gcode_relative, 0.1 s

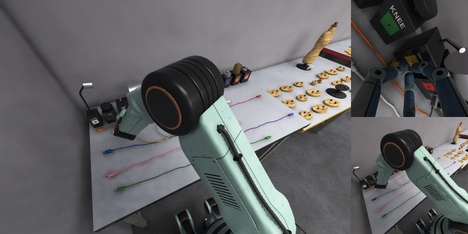R 608 246 53, 83 3 -55, 31 -85 42, 9, tips 0 -12 147, 11 6 147, -12 6 146. Base. Camera 53 181 593, 62 -24 -75, -37 -93 0

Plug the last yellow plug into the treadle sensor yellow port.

G91 G1 X1.0 Y-0.4 Z1.0 A0.0 B0.0 C0.0 S8.0
